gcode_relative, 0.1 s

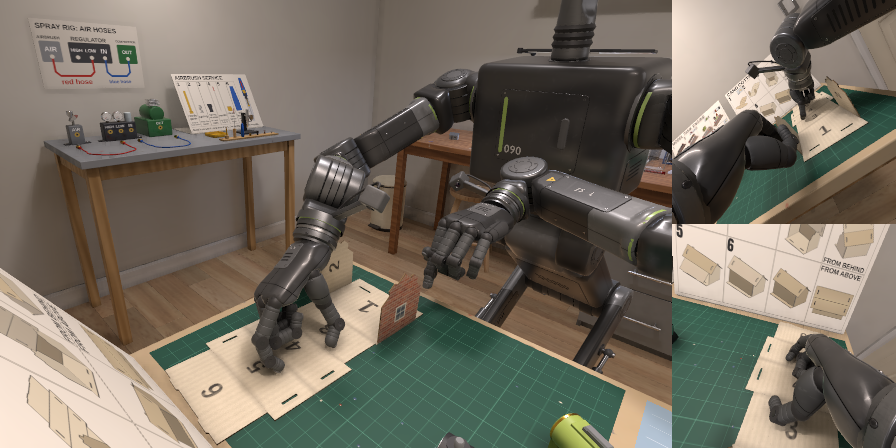R 646 33 9, 1 39 -92, 100 -2 0, 40, tips 16 9 116, 15 84 116, 6 44 74, -10 40 66, -21 39 59. L 433 58 54, 50 2 -86, -86 -3 -50, 0, tips 38 -64 87, 16 -67 129, 5 -46 89, -11 -47 94, -29 -47 89. Base. Camera 864 348 339, -59 -72 -38, -78 62 3

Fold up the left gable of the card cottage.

T1 G91 G1 X0.6 Y0.1 Z-0.5
T2 G91 G1 X0.3 Y0.1 Z-0.2
T2 M100 (thumb) 0.4 -0.6 -1.0
T2 M100 (little) 0.2 0.0 1.1
